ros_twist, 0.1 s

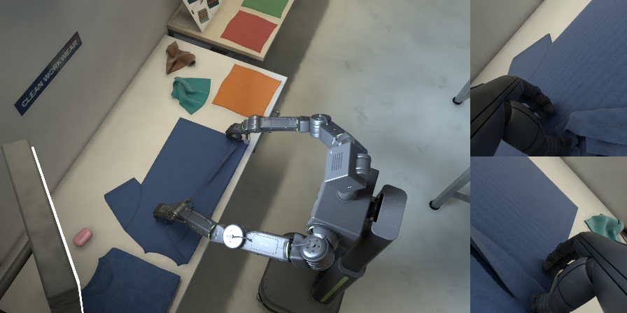R 594 -327 821, 0 1 -100, 100 0 0, 34, tips 13 15 104, 17 61 105, 3 61 105, -11 61 102, -23 63 92. L 717 162 824, 0 0 -100, -99 10 0, 33, tips 13 -16 105, 18 -62 105, 3 -61 105, -11 -62 102, -23 -64 92. Base. Camera 204 719 2641, 17 -46 -87, -92 -39 3

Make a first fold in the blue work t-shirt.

right_twist: {linear: {x: -0.004, y: 0.020, z: 0.127}, angular: {x: 0.00, y: 0.00, z: 0.00}}
right_gripper: {position: 0.038}
right_thumb: {thumb_x: 0.002, thumb_y: 0.013, thumb_z: 0.000}
right_index: {index_x: 0.000, index_y: 0.000, index_z: 0.000}
right_middle: {middle_x: 0.000, middle_y: 0.000, middle_z: 0.000}
right_ring: {ring_x: 0.000, ring_y: 0.000, ring_z: 0.000}
right_little: {little_x: 0.000, little_y: 0.000, little_z: 0.000}
left_twist: {linear: {x: -0.027, y: 0.019, z: 0.121}, angular: {x: -0.02, y: 0.00, z: 0.13}}
left_gripper: {position: 0.032}
left_thumb: {thumb_x: 0.000, thumb_y: 0.000, thumb_z: 0.000}
left_index: {index_x: 0.000, index_y: 0.000, index_z: 0.000}
left_middle: {middle_x: 0.000, middle_y: 0.000, middle_z: 0.000}
left_ring: {ring_x: 0.000, ring_y: 0.000, ring_z: 0.000}
left_little: {little_x: 0.000, little_y: 0.000, little_z: 0.000}
cmd_vel: {linear: {x: 0.000, y: 0.000}, angular: {z: 0.00}}
